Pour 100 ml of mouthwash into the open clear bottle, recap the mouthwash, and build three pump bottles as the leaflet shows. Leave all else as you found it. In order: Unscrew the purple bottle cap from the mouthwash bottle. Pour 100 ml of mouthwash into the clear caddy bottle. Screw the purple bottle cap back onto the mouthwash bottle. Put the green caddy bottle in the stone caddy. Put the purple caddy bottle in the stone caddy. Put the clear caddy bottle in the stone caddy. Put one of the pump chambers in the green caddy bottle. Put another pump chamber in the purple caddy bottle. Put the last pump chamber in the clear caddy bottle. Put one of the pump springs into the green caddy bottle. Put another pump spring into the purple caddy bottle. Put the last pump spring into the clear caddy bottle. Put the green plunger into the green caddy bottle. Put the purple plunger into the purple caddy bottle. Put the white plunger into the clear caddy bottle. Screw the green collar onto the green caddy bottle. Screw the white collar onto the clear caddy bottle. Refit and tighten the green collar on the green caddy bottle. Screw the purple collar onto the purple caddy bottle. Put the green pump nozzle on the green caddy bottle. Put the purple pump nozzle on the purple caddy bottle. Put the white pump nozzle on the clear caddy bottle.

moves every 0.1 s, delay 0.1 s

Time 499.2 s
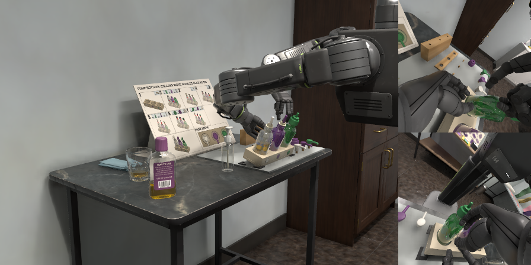C512 R573561615490599503543507410024t512521605i520558605m505557605r492534555l482532550e634494643 L564573616585542468489455411015t513474605i517447605m504447606r489447602l477445592e526526537

Ri500503500
hold
hold
hold
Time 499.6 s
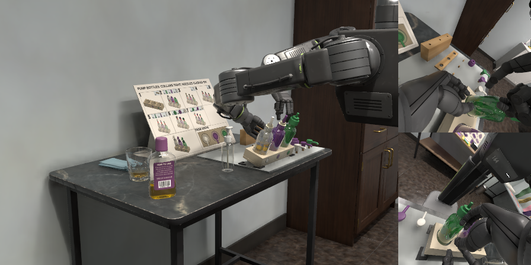C512 R573561615490599503543507410024t512521605i520558605m505557605r492534555l482532550e634494643 L564573616585542468489455411015t513474605i517447605m504447606r489447602l477445592e526526537

hold
Ri500502501
hold
hold
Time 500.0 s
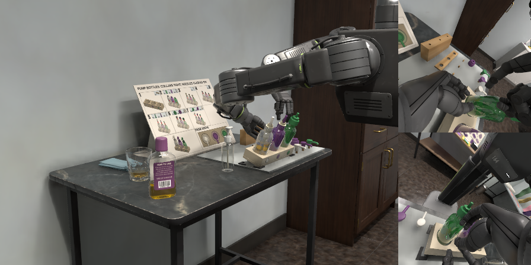C512 R573561615490599503543507410024t512521605i520558605m505557605r492534555l482532550e634494643 L564573616585542468489455411015t513474605i517447605m504447606r489447602l477445592e526526537

hold
hold
hold
Ri501502500
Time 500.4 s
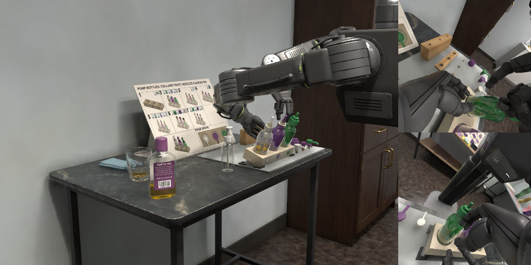C512 R573561615490599503543507410024t512521605i520558606m505557605r492534555l482532550e634494643 L564573616585542468489455411015t513474605i517447605m504447606r489447602l477445592e526526537

hold
hold
hold
hold
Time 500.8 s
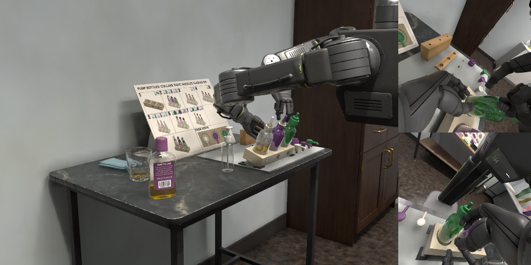C512 R573561615490599503543507410024t512521605i520557605m505557605r492534555l482532550e634494643 L564573616585542468489455411015t513474605i517447605m504447606r489447602l477445592e526526537

hold
hold
hold
hold
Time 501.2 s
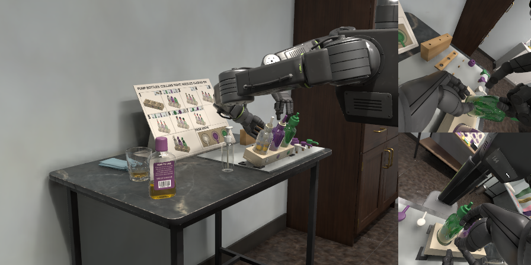C512 R573561615490599503543507410024t512521605i520557605m505557605r492534555l482532550e634494643 L564573616585542468489455411015t513474605i517447605m504447606r489447602l477445592e526526537

hold
hold
hold
hold
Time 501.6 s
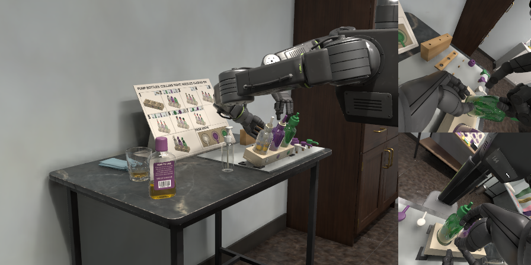C512 R573561615490599503543507410024t512521605i520557605m505557605r492534555l482532550e634494643 L564573616585542468489455411015t513474605i517447605m504447606r489447602l477445592e526526537

Ri500503501
hold
hold
Ri500502500
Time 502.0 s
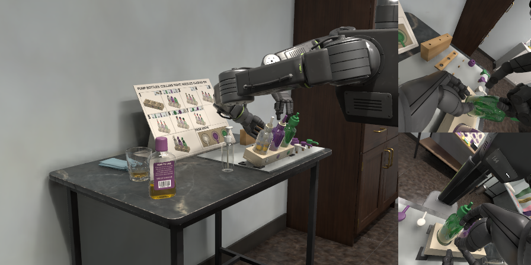C512 R573561615490599503543507410024t512521605i520558606m505557605r492534555l482532550e634494643 L564573616585542468489455411015t513474605i517447605m504447606r489447602l477445592e526526537

hold
hold
hold
hold
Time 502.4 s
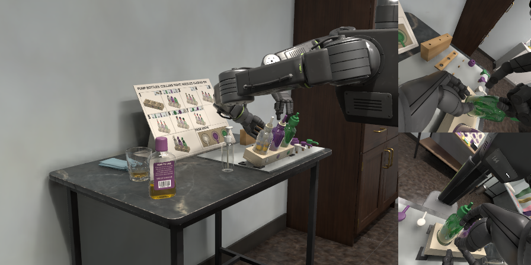C512 R573561615490599503543507410024t512521605i520557606m505557605r492534555l482532550e634494643 L564573616585542468489455411015t513474605i517447605m504447606r489447602l477445592e526526537

hold
hold
hold
Ri501503500
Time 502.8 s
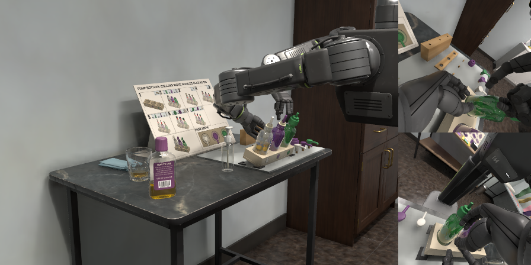C512 R573561615490599503543507410024t512521605i520557606m505557605r492534555l482532550e634494643 L564573616585542468489455411015t513474605i517447605m504447606r489447602l477445592e526526537

L497498501
L489494505500500501500
R500499499 L481489506502500503500
R499499500 L476483500506498507500
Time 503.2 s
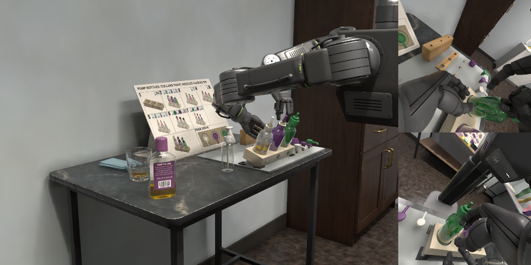C512 R573561615490599503543507410024t512521605i520558605m505557605r492534555l482532550e634494643 L561572618584543468489455411015t513474605i517447605m504447606r489447602l477445592e527525538

R498499501 L476481490510497510500
R497500502i500502500e494498498 L479481482512496512500
R496500502e492495497 L482483478513496513500e471478463
R495500504e491493496 L486486480512497512500
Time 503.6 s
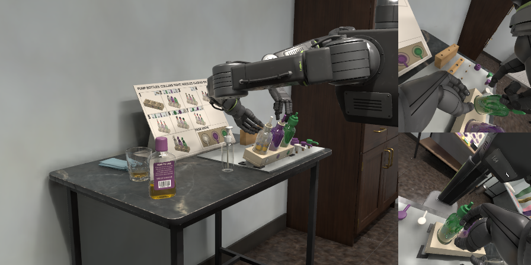C512 R572561616490599502543507410024t512521605i520558605m505557605r492534555l482532550e633493642 L554567614579557477498465406015t513474605i517447605m504447606r489447602l477445592e519519529

R494500505e491494496 L490489483509498509500
R494500506
R493499505
R493499505 L500499498501500501500
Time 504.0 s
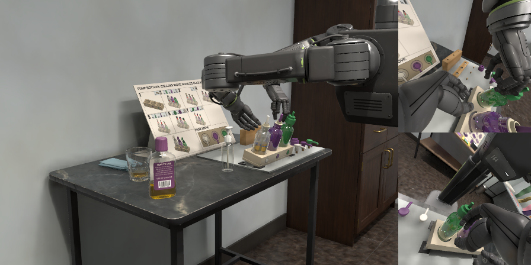C512 R570561618490600502543506410024t512521605i520558605m505557605r492534555l482532550e631492641 L551565611575564483502472404015t513474605i517447605m504447606r489447602l477445592e515515522

R494499505
R494499506
R494499505
R493500505
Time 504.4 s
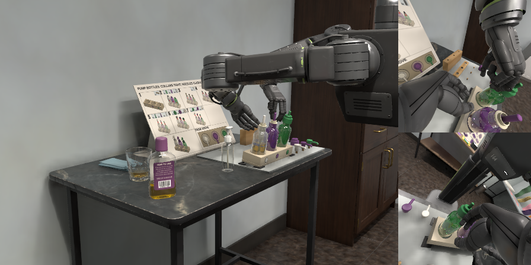C512 R568561620490599502543506410024t512521605i520558605m505557605r492534555l482532550e629492641 L551565611574565483502472404015t513474605i517447605m504447606r489447602l477445592e515515522

R493500505
R494499506e490498496
R494499505i501503501e490495495
R495499505e489495495
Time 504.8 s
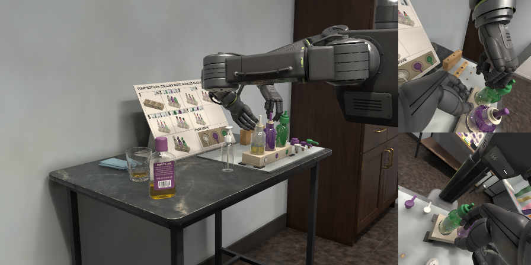C512 R565561622490599502543506410024t512521605i520558605m505557605r492534555l482532550e626492640 L551565611574565483502472404015t513474605i517447605m504447606r489447602l477445592e515515522

R495499504e490496495
R495499505e490496495
R495499505i500501500e488495494
R494499505i500499500e489496494 L500499499
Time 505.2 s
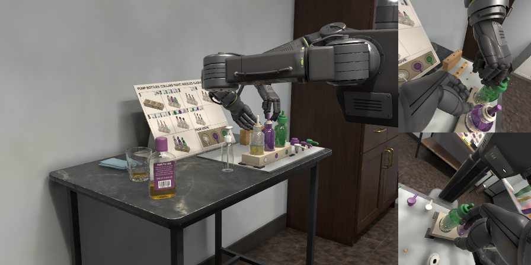C512 R563561624490599502543507410025t512521605i521560606m505557605r492534555l482532550e624490638 L551565611574565483502472404015t513474605i517447605m504447606r489447602l477445592e515515522

R494499504i499498500e489496494
R494499504e489496494
R495499505e489496494
R495499505e488496493
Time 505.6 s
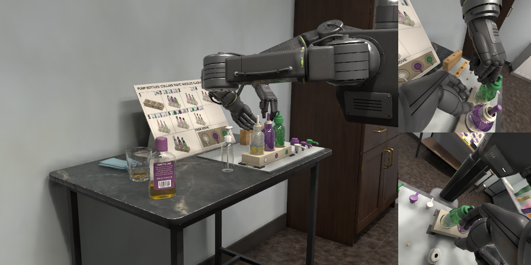C512 R561561625490599502543507410024t512521605i520558606m505557605r492534555l482532550e621489636 L551565611574565483502472404015t513474605i517447605m504447606r489447602l477445592e515515522

R496499504e488496493
R497499502 L501499499
hold
hold
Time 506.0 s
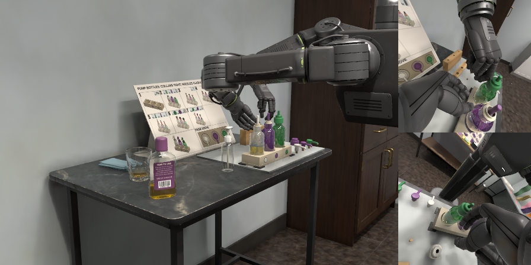C512 R560561626490599503543507410024t512521605i520558606m505557605r492534555l482532550e618487635 L551565611574565483502472404015t513474605i517447605m504447606r489447602l477445592e515515522

hold
Rt500499500m500501500 L496492493504499504500
R500500500t500494500i500506500m500507500 L492485486508498508500
R497503502500504500500t500488500i500511500m500512500 L486477479512496512500
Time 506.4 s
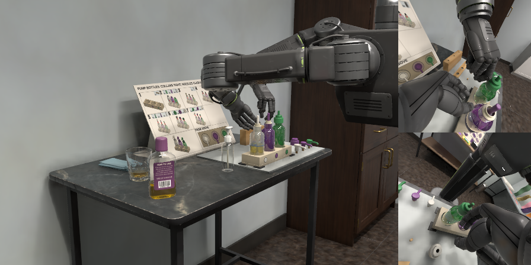C512 R560561627490599503543507410027t512519605i520559606m505559605r492534555l482532550e618487635 L550563609572568486504476403015t513474605i517447605m504447606r489447602l477445592e513513519

R494507504500508499500 L484472474514495515500
R493513505499514498500e497521504 L482469471516495516500
R493517504498519498500e500526507 L482468471516496517500
R495521504498522498500e505527509 L483469471516496517500e494468453
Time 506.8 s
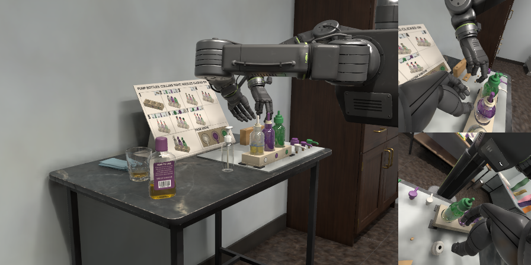C512 R558565628492600503532505405047t512509605i520569606m505569605r492534555l482532550e618492636 L543554601559580502513494401015t513474605i517447605m504447606r489447602l477445592e509504504

R495522503498524498500e507526509 L483470471516496517500e498469454
R496522503499524498500e508526508 L483473471517495517500
R496522503499524498500e508525507 L483477470516495517500
R495521503498524499500e510525507 L483482471516496517500
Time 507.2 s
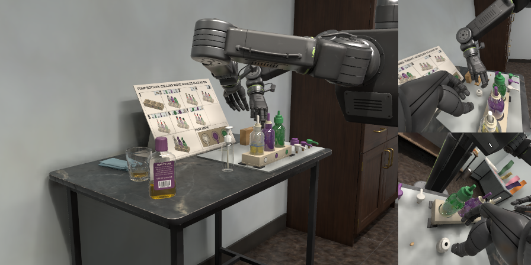C512 R556572629496600503506503400048t512509605i520569606m505570605r492534555l482532550e620500638 L537546593542589521518515403015t513474605i517447605m504447606r489447602l477445592e509494489

R495521503498524499500 L484486471516496517500
R496522503498524499500 L484491471516496517500
R496522503498524498500 L485495471517496517500
R496519502499521498500 L484497471517496517500
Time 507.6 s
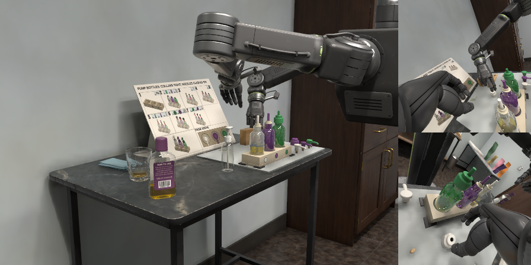C512 R554579630499600501480501402048t512509605i520569606m505570605r492534555l482532550e623506640 L531542584523589538517535408015t513474605i517447605m504447606r489447602l477445592e510496474

R497515502499517499500 L483499472517495517500
R499509501500511499500 L483500472517495517500
R500504500500506500500e507517502 L483501472516495517500e510525471
Re506515502 L485501475514496516500
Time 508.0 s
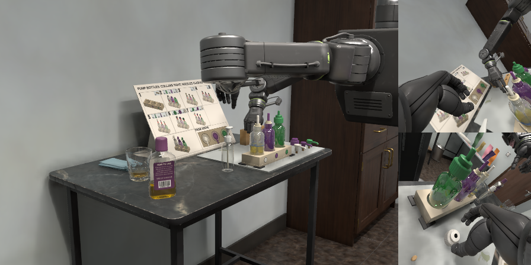C512 R553583631501600500465500406048t512509605i520569606m505570605r492534555l482532550e624509641 L524542575504583555514554417015t513474605i517447605m504447606r489447602l477445592e514507459

Re504512500 L488501479512497513500e515521471
L493500486508498509500e511519481
L496500492
R501500500
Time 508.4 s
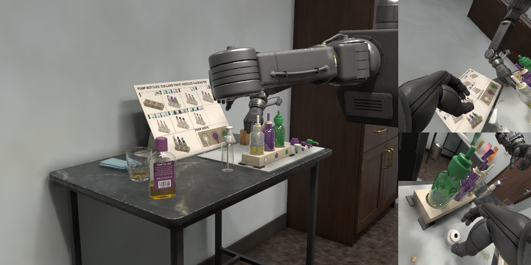C512 R553583631500600500464500407048t512509605i520569606m505570605r492534555l482532550e626511641 L521542570493577563509564424015t513474605i517447605m504447606r489447602l477445592e519512451

hold
hold
hold
hold
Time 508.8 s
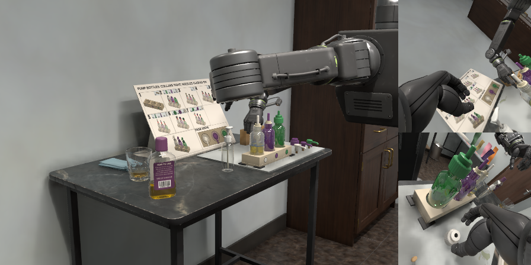C512 R553583631500600500464500407048t512509605i520569606m505570605r492534555l482532550e626512641 L520542570492577564509564424015t513474605i517447605m504447606r489447602l477445592e519513451

L501499500
L501499501
L502499502
hold
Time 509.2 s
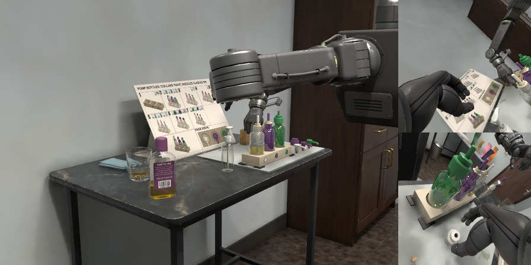C512 R553583631500600500464500407048t512509605i520569606m505570605r492534555l482532550e626512641 L521542570492577564509564424015t513474605i517447605m504447606r489447602l477445592e519513451

hold
hold
hold
R502509500
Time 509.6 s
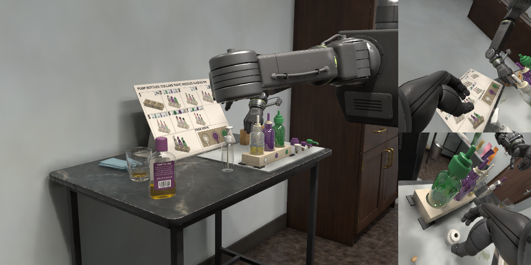C512 R553583631500600500464500407048t512509605i520569606m505570605r492534555l482532550e626512641 L521542571492577564509564424015t513474605i517447605m504447606r489447602l477445592e518513451

R502518500
R502524500
R501523500
R501517499e493510497
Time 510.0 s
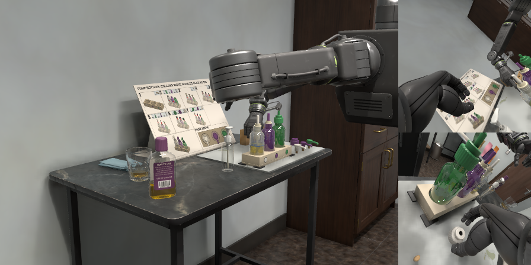C512 R553590631501600500464500407048t512509605i520569606m505570605r492534555l482532550e625516640 L521542571492577564509564424015t513474605i517447605m504447606r489447602l477445592e518513451

Re494505498
R501503499
hold
hold
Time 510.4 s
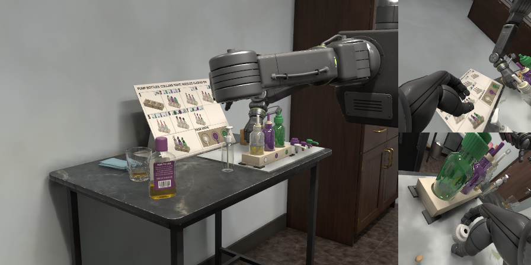C512 R553592631500600500464500407048t512509605i520569606m505570605r492534555l482532550e624517640 L521542571492577564509564424015t513474605i517447605m504447606r489447602l477445592e518513451

Rt500503500i500498500m500497500
Rt500509500i500493500m500491500
Rt500506499i500498499m500497499
Rt502524495i499489498m500489497r500500499l500501499
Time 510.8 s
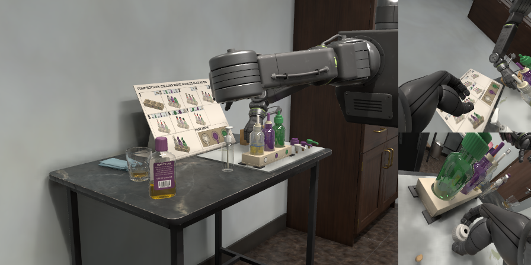C512 R553592631500600500464500407037t512515605i520564606m505564605r492534555l482532550e624517640 L521542571492577564509564424015t513474605i517447605m504447606r489447602l477445592e518513451

Rt500502500i500495500m500496500r499500500l500501500
Rt500501501
Rt501515496i500492498m499492498l501500500
Rt504537483i498483494m499483493r500500498l500500498
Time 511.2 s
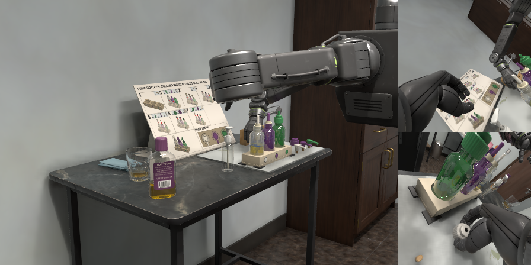C512 R553592631500600500464500407028t513520604i520560605m505561605r491534555l482533550e624516640 L521542571492577564509564424015t513474605i517447605m504447606r489447602l477445592e518513451

Rt506542477i498480493m499480491l501500498
Rt504534484i498484495m500484493r500500497l501500498
R501497499t502528489i499485496m500485494l501500498
R500487494t501520494i499489498m500489497r500500498
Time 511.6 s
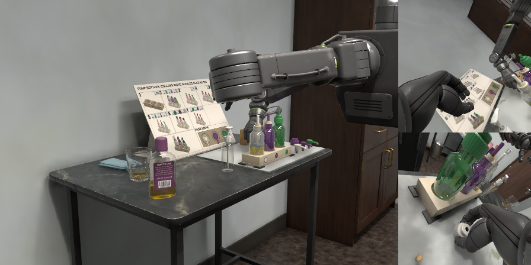C512 R553592631500600500464500407025t514522604i520560605m505561605r491534552l482533547e624516640 L521542571492577564509564424015t513474605i517447605m504447606r489447602l477445592e518513451

R499475487t500512497i499494499m500493498r500500498l500500498
R498461477t499508498i499496499m500495499r500500498l500500498e505475504
R497453468t499506499i499497500m500496499r500500498e505467502
R496447462t500505499i500498500m500497499r500501498l500501498
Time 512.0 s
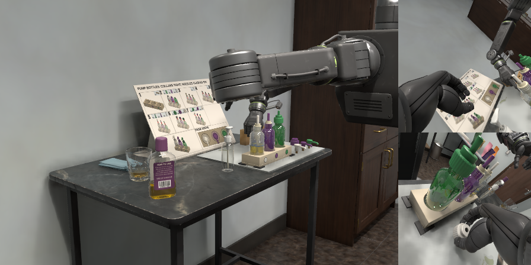C512 R552582625500600501464501407027t513520604i520560605m505561605r492533550l482533545e626510641 L521542571492577564509564424015t513474605i517447605m504447606r489447602l477445592e518513451

R495445459t500505499i500499500l500501499
R495444458499500500500
R496443458t500507498i500498499r500501500e497465495
R496443458t501510498i499496499m500494499
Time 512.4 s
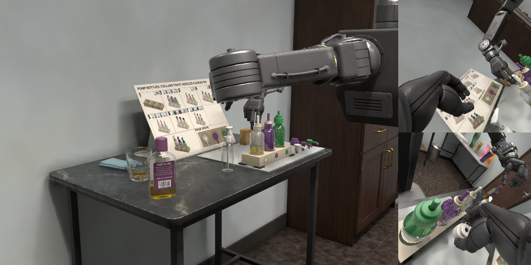C512 R551564612500600501464501407028t513520604i520560605m505561605r492535549l482534544e627498641 L521542571492577564509564424015t513474605i517447605m504447606r489447602l477445592e518512451

R496446457t501515496i499493499m500492498r500501499
R495455452t502522493i499490498m500488496
R494468449t502523492i499489497l500501499e485477488
R495486455t502520494i499490498r500501499e484485489
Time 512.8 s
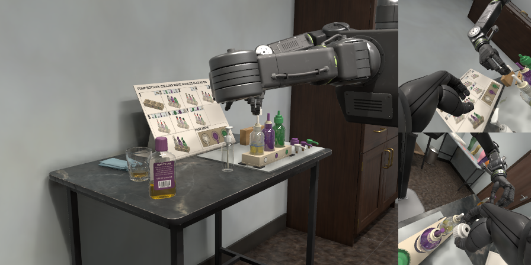C512 R549549597500600501464501407026t513522604i520559605m505561605r492535548l482535544e624488638 L521542571492577564509564424015t513474605i517447605m504447606r489447602l477445592e518513451

R497499466t501517495i499492498m500490497e486493492
R499505480t501515496i499493498m500491497e490499495
Rt501509498i499496499m500494498r500500499
Rt501506499i499498500m500495499
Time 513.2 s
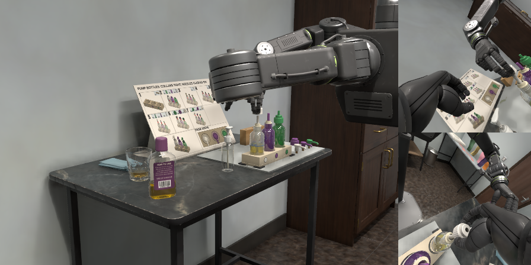C512 R548549588501600500464500407027t513521604i520560605m505561605r492536547l482535543e621486636 L521542571492577564509564424015t513474605i517447605m504447606r489447602l477445592e518513451

Rt500505499m500496499r500500501
Ri500498500l501499501
Rr500499502
R502503501t500507499
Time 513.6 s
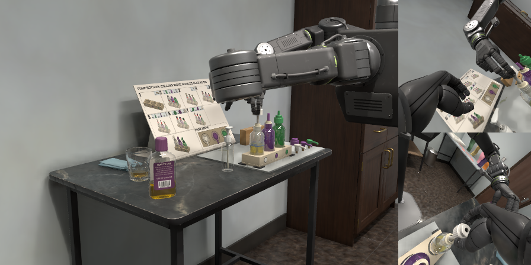C512 R548549588500600500464500407028t513520604i520560605m505561605r492536548l482535544e621486636 L521542571492577564509564424015t513474605i517447605m504447606r489447602l477445592e518513451

R502509503501500500500t500508499
R502515504501500499500
R502519503t500507499
R502518501t500505499m500497499
